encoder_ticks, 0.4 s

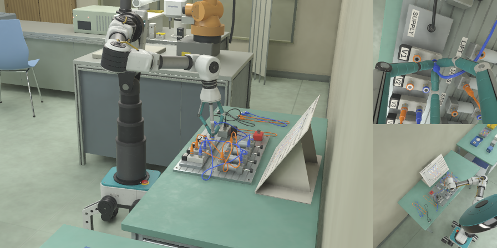R joints 73 79 -83 124 78 -76 66, 479 -382 77, 10 5 -99, 93 -35 7, 6, tips 0 -8 197, 10 5 198, -8 5 198. Torso joints 343. Base. Camera 683 -2142 787, -17 92 -36, 98 19 3
2876,2948,1108,3459,2935,1181,2801,6,0,-8,197,10,5,198,-8,5,198,343,0,0,2048

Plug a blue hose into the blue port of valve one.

2863,2944,1100,3450,2926,1198,2798,15,0,6,191,-15,-8,187,15,-9,187,342,0,0,2048
